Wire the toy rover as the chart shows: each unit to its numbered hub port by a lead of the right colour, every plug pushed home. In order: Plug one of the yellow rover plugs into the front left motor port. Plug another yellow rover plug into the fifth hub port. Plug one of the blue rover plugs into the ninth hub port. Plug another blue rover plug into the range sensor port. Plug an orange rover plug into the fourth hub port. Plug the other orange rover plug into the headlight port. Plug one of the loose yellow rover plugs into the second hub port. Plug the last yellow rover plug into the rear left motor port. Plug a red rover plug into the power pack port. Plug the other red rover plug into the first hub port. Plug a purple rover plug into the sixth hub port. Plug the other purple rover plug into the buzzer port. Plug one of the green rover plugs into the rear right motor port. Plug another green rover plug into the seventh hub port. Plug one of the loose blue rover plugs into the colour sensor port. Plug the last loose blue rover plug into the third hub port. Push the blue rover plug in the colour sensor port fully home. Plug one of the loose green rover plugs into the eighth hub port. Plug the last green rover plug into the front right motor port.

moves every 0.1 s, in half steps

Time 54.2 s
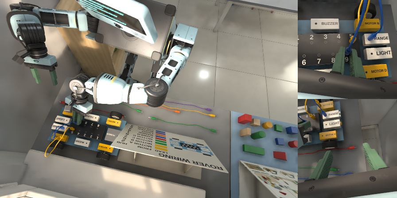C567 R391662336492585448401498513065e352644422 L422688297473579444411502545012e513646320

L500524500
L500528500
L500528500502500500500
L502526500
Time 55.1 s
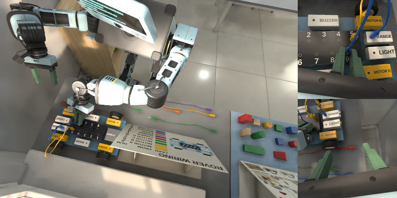C567 R391662337492585448401498513065e352644422 L422691297472578444411501545012e514648319

L502504500504500497507
hold
hold
hold
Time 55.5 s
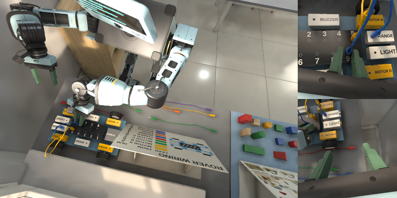C567 R391662336492585448401498513065e352644422 L422691297473579445411501545019e514649319

R502500500 L501490504
R504502499 L504476509
R508502500 L510452520e507468503
R511504502 L514432528500500500509e507452507
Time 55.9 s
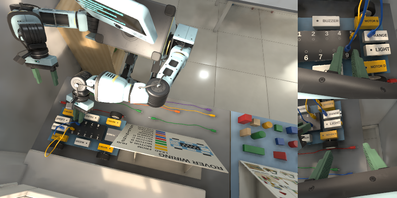C567 R392662336492585448401498513065e352644422 L423684300473579445411501545020e514645320

R513502502 L517418533
R513504502 L519418535504498501500
R512506500 L527438531511492502500
R510504500 L531458524517486505500
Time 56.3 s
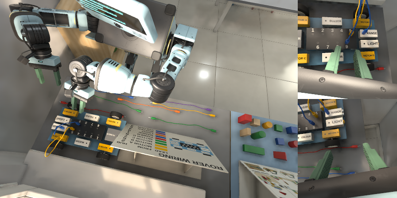C567 R394663337492585448401498513065e352643421 L428668308474581448409497542028e517636321

R511504502502498498500 L533476522524482509500
R511504502 L535486522527480511500
R510504500 L534490520529480511500
R512504500 L534488520529480511500e528502488
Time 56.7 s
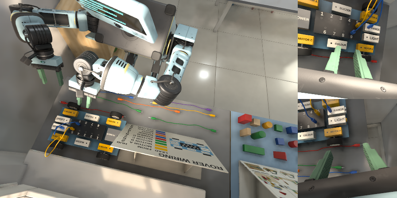C567 R397664337493585448401499512065e353643420 L436665312473588461405482526028e523636318

R512504500 L534488520529480511500e530502488
R511502502 L534486520529478511500e528506488
R511502502 L534486520529478511500e528508488
R511506502 L532488520528480509500e528512488
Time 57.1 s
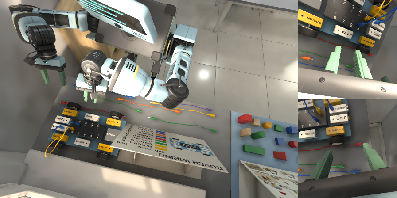C567 R399664337493585448401499512065e353643419 L444662317470593476405471505028e530638316

R512502500500498500500 L533486522529480511500e533508490
R511504502 L533488522529480511500
R511504502 L532486520529480511500
R511504502 L532486520529480511500
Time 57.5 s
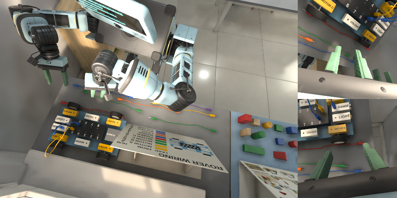C567 R402665338494585448401499511065e353643418 L451659322465593491408464483028e537640313

R510504500 L532488520529480511500
R510504500 L530494519529480511500
R513504502 L528508517529480511500
R511504502 L523522516529480511500
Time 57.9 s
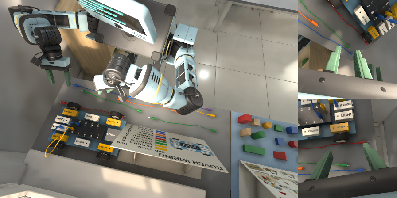C567 R404666338494585448401499511065e354643416 L457659326457590505416462461028e546645311

R508502500 L521528514528480509500
R506502501502500498500 L519530515528480509500
L519532515527478511500
R500500500 L519532515527480511500
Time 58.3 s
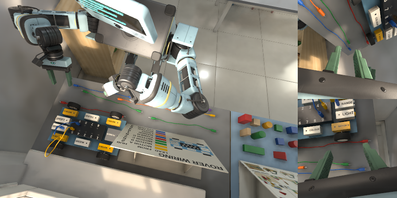C567 R405666338494586449401500511065e354642416 L462666329448584516427466440028e555655310

L519530513529480511500
L519528513529480511500
L519528513529480511500
L518528511529480511500
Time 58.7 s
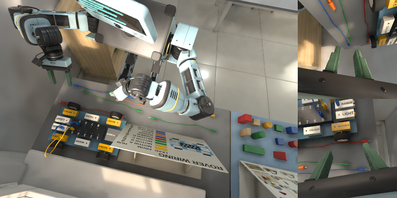C567 R405666338495586449401500511065e354642416 L466672332438575524440476423028e566666311

L518530511529480511500
L518528511527480511500e554538518
L518528511527478511500e557536521
L519530513529480511500e558538525
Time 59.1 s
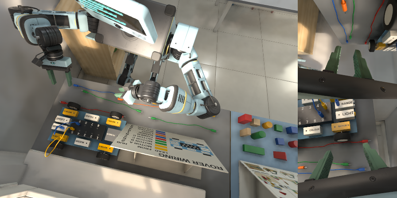C567 R405666338495586449401500511065e354643416 L470679335428563528456489411028e578675315

L518534511527482511500
L514540509522484510500
L502552508515488505500
L491562506509494502500
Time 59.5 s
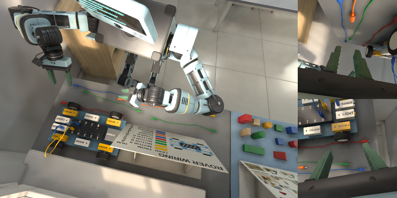C567 R405666338494586449401500511065e354642416 L471689337421555529466500406028e587683321

L489552504
L493534504
L496516503
hold
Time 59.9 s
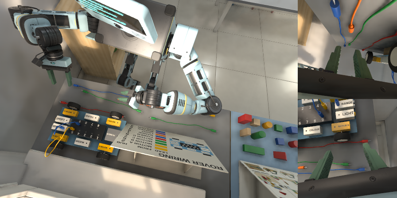C567 R405666338494586449401500511065e354642416 L470695338421554529466500406028e587688322

hold
hold
Le506484497
Le509466492
Le511456492
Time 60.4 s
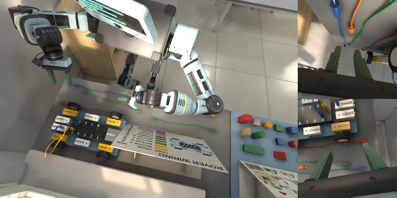C567 R405666338494586449401500511065e354643416 L470695338421554529466500406028e588684321

Le511454494
Le509452494
Le509456494
Le505456495
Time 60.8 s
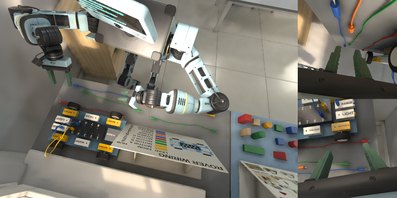C567 R405666338494586449401500511065e354642416 L470695338421554529466500406028e590674320

Le503456495
Le504462497
hold
hold
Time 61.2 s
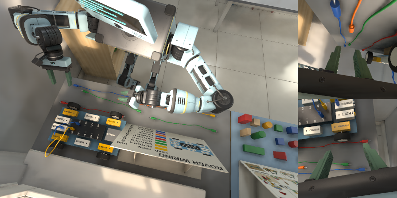C567 R405666338494586449401500511065e354642416 L470695338421554529466500406028e591667319

hold
L500500498
hold
L500504500
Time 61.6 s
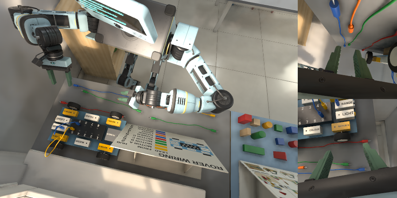C567 R405666338494586449401500511065e354642416 L470695338421554529466500406028e591667319

L496518503
L493536505
L489550506500502500500e487518494
L489554504e485520495
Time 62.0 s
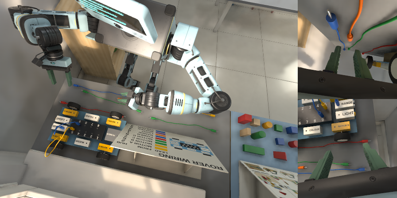C567 R405666338494586449401500511065e354643416 L469701338421554529466500406028e589670319

L491540504
L496522503
L498508500
hold
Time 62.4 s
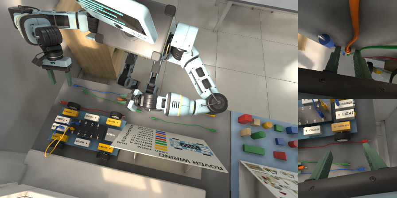C567 R405666338494586449401500511065e354642416 L467708339421554530465500406028e587672318

hold
L500500500500500500472
hold
hold
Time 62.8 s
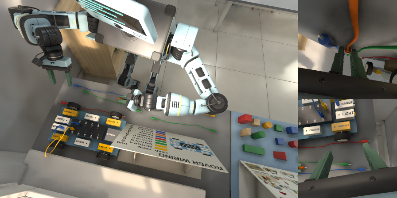C567 R405666338494586449401500511065e354643416 L467708339421554530465500406012e587672318

hold
L502496500
L504480499
L504460497
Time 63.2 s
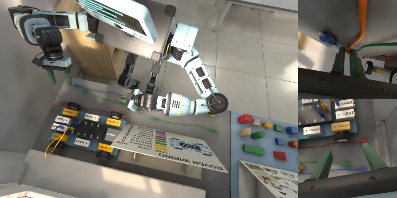C567 R405666338494586449401500511065e354643416 L468706339421554530465500406012e588672318

L497436494
L487416494500502500500e488458490
L470404494e466450482
L460402494500502500500e455452480
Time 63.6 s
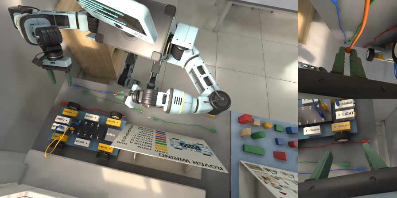C567 R405666338494586449401500511065e354643416 L466692338421554530465500407012e585663316

L458402494500504500500e454452483
L460400492e448452486
L458402494e449454488
L458402494500502500500e447456490
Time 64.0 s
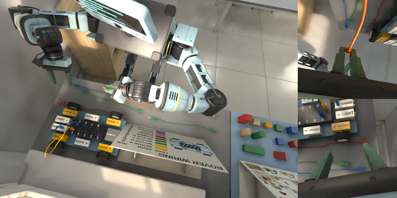C567 R405666338494586449401500511065e354643415 L455667336422555532463500407012e573653313

L460404494e450450496
L466410492500502502500
L484428493
L502450491
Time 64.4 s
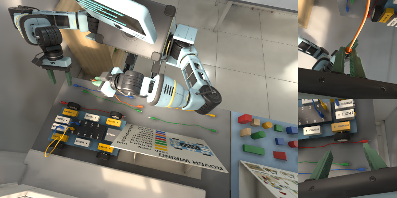C567 R405666338494586449401500511065e354643415 L449648334423554533461500408012e564644312

L512460489
L518466490
L519468492
L517466493
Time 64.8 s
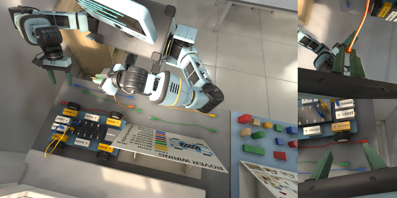C567 R405666338494586449401500511065e354643415 L452640332422554533461500408012e566641313

L511460496
L506454499
L502444500
R504500499500498500500 L500430500e484458511
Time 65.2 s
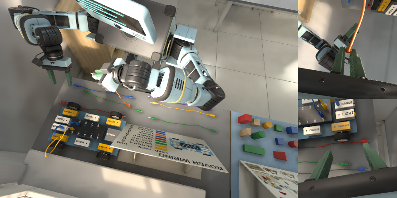C567 R405666338494586449401500511065e354643415 L454630332423554533461500408012e564637314

R522504498500496500500 L500414500
R544510495500494500500 L500402500
R570518492500492500500e518482456 L500408500
R588522491500490500500 L498424500
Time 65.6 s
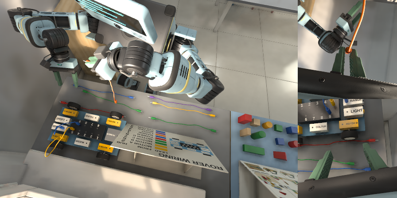C567 R414668337497586449400500507065e356641409 L454610332423554533461500408012e558626318

R597522493500490500500 L500454500
R599522497500490500500 L500482500
R598522501500488500500
R597522507500488500500e548480433
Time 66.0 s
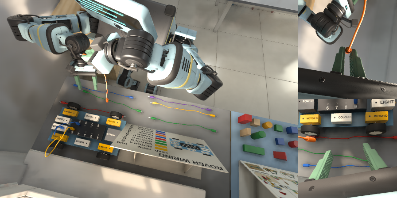C567 R436673336500586449400500499065e365637393 L454603332423554533461500408012e556622319

R598522511500488498500
R596520514500488500500
R594522514500488500500
R589520515500490500500
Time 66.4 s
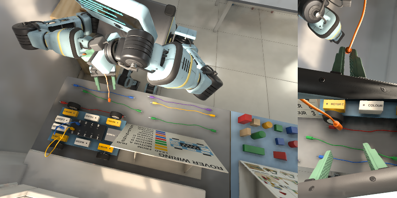C567 R455678339504586449400499491065e379634378 L454604332423554533461500408012e556622319

R564514512500492498500e550490464
R538508509
R517504505
R504502501500498500500
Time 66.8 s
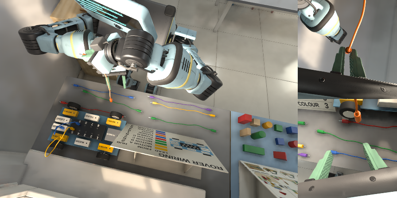C567 R468680342507586449401500486065e387632372 L454604332422554533461500408012e556623319

hold
hold
hold
hold
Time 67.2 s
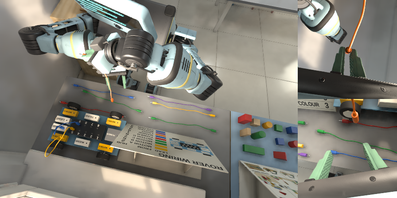C567 R467681341507586449401500486065e386632373 L454604332422554533461500408012e556623319

hold
hold
hold
hold
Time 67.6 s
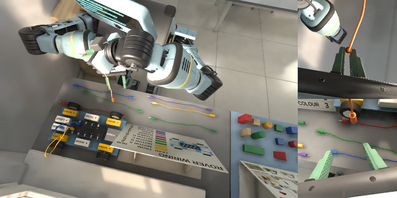C567 R467681342507586449401500486065e386632373 L454604332422554533461500408012e556623319

hold
hold
hold
hold
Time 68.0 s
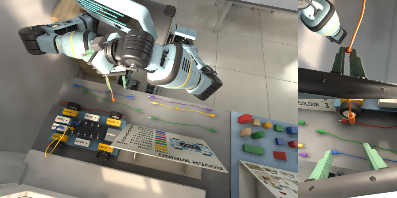C567 R467681341507586449401500486065e386632373 L454604332422554533461500408012e556623319

hold
hold
hold
hold
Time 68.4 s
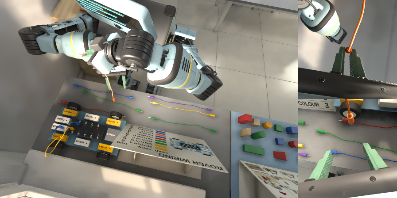C567 R467681341507586449401500486065e386632373 L454604332422554533461500408012e556623319

hold
hold
hold
hold
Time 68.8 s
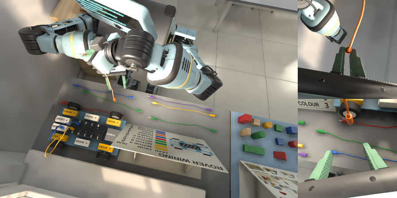C567 R467681341507586449401500486065e386632373 L454604332422554533461500408012e556623319

hold
hold
hold
hold
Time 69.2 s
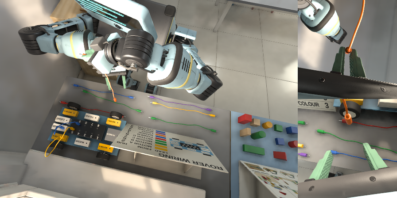C567 R467681341507586449401500486065e386632373 L454604332422554533461500408012e556623319

hold
hold
R495500487500500502471
R490500471503500504500
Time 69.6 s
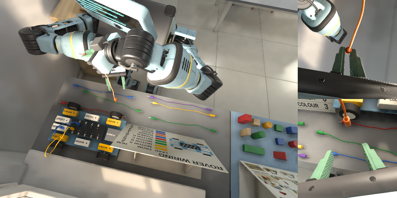C567 R467681339506586449401499486054e386633373 L454604332422554533461500408012e556623319

R489502453
R490500441502500502500
R497500444502500502500
R503500455
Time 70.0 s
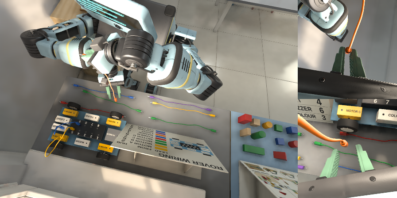C567 R466681328505587452401498486036e387635371 L454604332422554533461500408012e556623319

R504500469
R503500483
R501500494
hold
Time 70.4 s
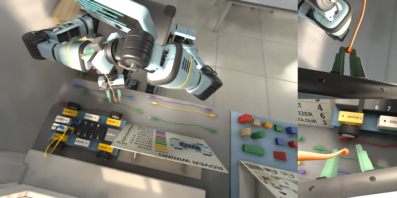C567 R466681324505587451401498486036e388636370 L454604332422554533461500408012e556623319

R500500500500500500464
hold
hold
hold
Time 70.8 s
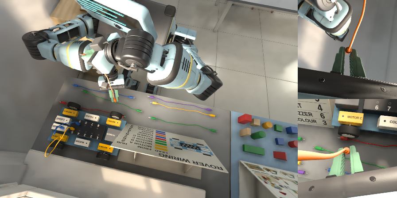C567 R466681324505587451401498486012e388636370 L454604332422554533461500408012e556623319

hold
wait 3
R493482497500502500500e498482509 L513492495496504499500
R485464495500504500500e493478514 L530484488489510498500
R474442493498506500500e488472521 L549472482483514497500
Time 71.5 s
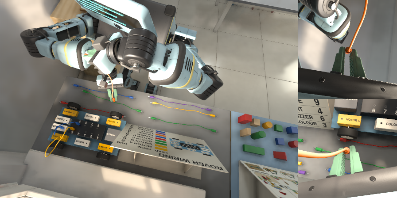C567 R464677324505587451401498487011e388634371 L457602331424556533458497409012e556622320

R463430489498508500500 L560470476479518496500e496494503
R455426487498510498500e480482524 L560476472477520496500
R448440484498510498500e476508515 L553492467477520496500
R433464479498510500500e467522517 L538508466477520496500
